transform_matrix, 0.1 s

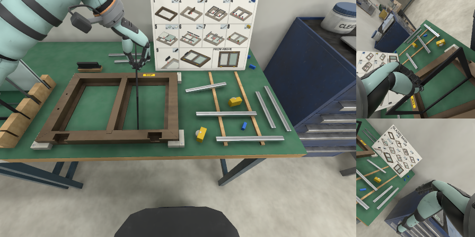R 366 -417 349, 0 0 -100, 100 0 0, 81, tips 13 -10 103, 18 89 104, 3 89 105. L 539 104 181, -2 22 -98, -22 95 21, 0, tips 13 -33 105, 18 -44 106, 4 -45 105. Base. Camera 183 -2 431, 56 -2 -83, -3 -100 1
right matrix: 0.001 1.000 -0.002 0.366 1.000 -0.001 0.000 -0.417 0.000 -0.002 -1.000 0.349; gripper: 0.081; thumb: 0.013 -0.010 0.103; index: 0.018 0.089 0.104; middle: 0.003 0.089 0.105
left matrix: -0.975 -0.223 -0.018 0.539 -0.222 0.951 0.216 0.104 -0.031 0.214 -0.976 0.181; gripper: 0.000; thumb: 0.013 -0.033 0.105; index: 0.018 -0.044 0.106; middle: 0.004 -0.045 0.105
base: 0.000 0.000 0.000

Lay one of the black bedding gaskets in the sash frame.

right matrix: 0.000 1.000 -0.004 0.366 1.000 0.000 0.001 -0.417 0.001 -0.004 -1.000 0.349
left matrix: -0.993 -0.121 -0.006 0.538 -0.117 0.943 0.310 0.099 -0.032 0.309 -0.951 0.177; thumb: 0.016 -0.048 0.099; index: 0.017 -0.033 0.101; middle: 0.004 -0.041 0.102
